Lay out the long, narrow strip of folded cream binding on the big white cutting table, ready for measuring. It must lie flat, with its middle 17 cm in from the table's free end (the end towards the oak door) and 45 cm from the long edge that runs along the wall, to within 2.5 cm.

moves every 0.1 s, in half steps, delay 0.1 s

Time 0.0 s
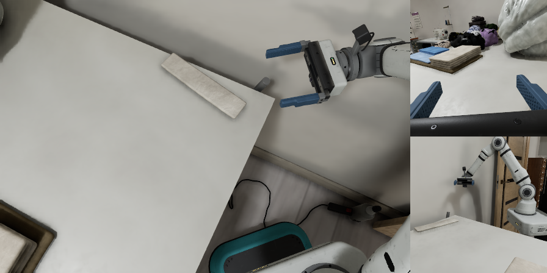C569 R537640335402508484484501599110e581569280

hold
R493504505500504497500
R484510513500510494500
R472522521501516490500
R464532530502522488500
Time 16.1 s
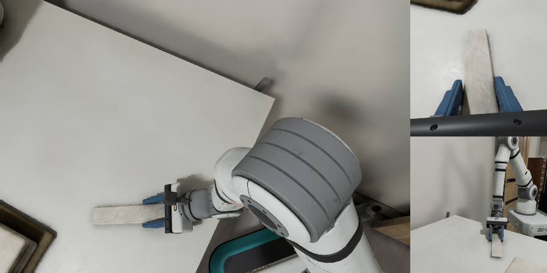C569 R464700273418558495494500600047e522574267

hold
hold
hold
hold
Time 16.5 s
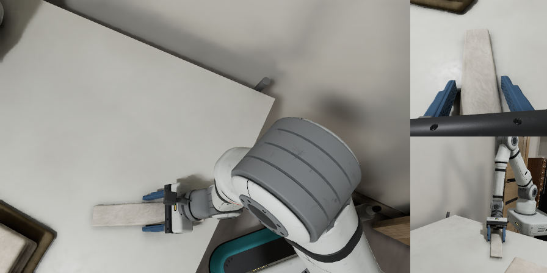C569 R464700273418558495494500600070e522574267

hold
hold
R500498500
R500486500
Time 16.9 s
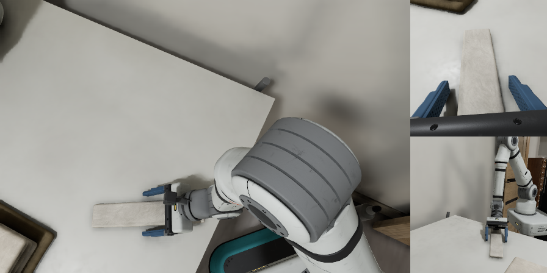C569 R464700273418558495494500600087e522574267

R500470500
R501446498
R501428498
R500420500
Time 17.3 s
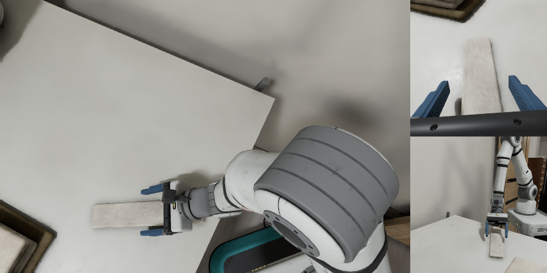C569 R464694273418558495494500600087e526569263

R500424500
R500442500
R500462500
R500482500
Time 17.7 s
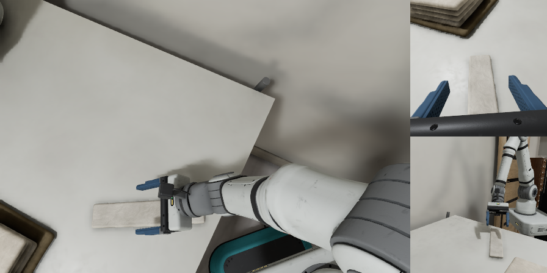C569 R464678273419558495494500600087e539559251

R500492500
hold
hold
hold
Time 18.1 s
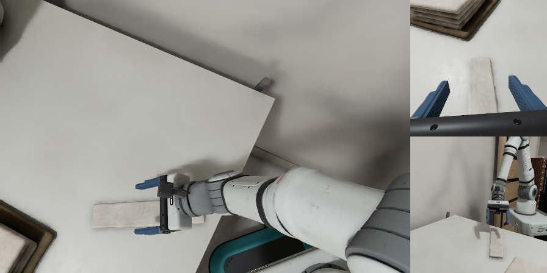C569 R464677273419558495494500600087e541558249

hold
hold
hold
hold
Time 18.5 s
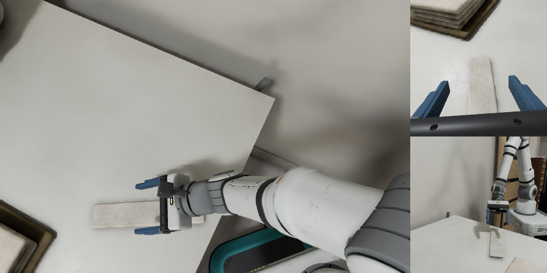C569 R464677273419558495494500600087e541558249

hold
hold
hold
hold
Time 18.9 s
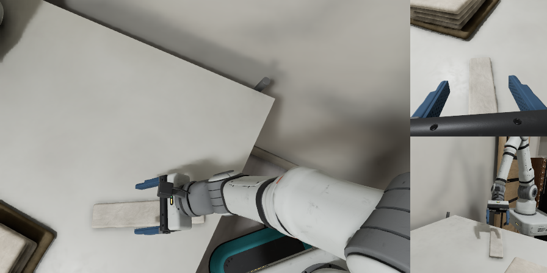C569 R464677273419558495494500600087e541558249

done
